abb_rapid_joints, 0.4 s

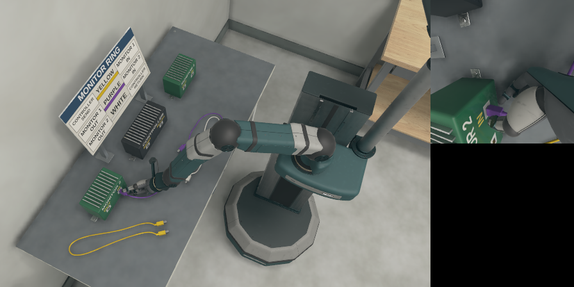R joints 62 65 90 -22 167, 389 -622 48, 58 -80 -11, -20 0 -98, 14, tips 15 27 124, 15 68 125, 7 44 66. Torso joints 713. Base. Camera 726 -139 1454, -43 -15 -89, -39 92 3
MoveAbsJ [61.6,64.8,89.9,-21.8,167.4], vmax, fine, tool0;
g_MoveTo 14.0;
Set_thumb [14.6,27.3,123.8];
Set_index [15.4,68.4,125.1];
Set_middle [6.8,44.3,65.6];
Set_torso [713.0];
Set_base [0.0,0.0,0.0];

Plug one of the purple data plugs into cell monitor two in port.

MoveAbsJ [61.8,64.6,90.5,-22.1,167.3], vmax, fine, tool0;
g_MoveTo 15.7;
Set_thumb [14.6,25.9,124.7];
Set_index [14.4,68.4,125.1];
Set_middle [6.6,44.3,72.0];
